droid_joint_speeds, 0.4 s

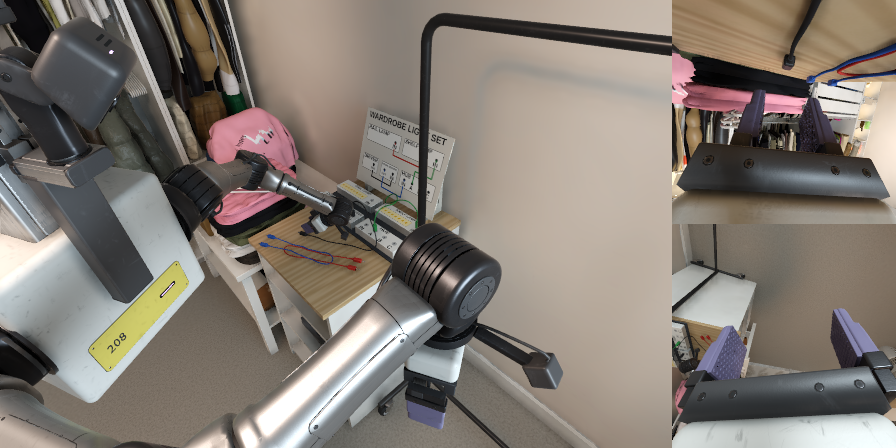R joints 96 4 -71 61 -94 110 -122, 603 13 496, 0 0 -100, 0 -100 0, 94. L joints -47 58 17 84 48 -107 -21, 21 681 66, -81 10 -57, -12 -99 0, 40. Torso joints 531. Base. Camera 639 -239 937, -38 68 -63, 91 40 -12

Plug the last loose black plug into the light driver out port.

[0.00, 0.00, 0.00, 0.00, 0.00, 0.00, 0.00, 0.00, 0.14, -0.10, -0.17, -0.28, -0.07, 0.19, -0.06, 0.77, 0.000, 0.000, 0.000, 0.000]
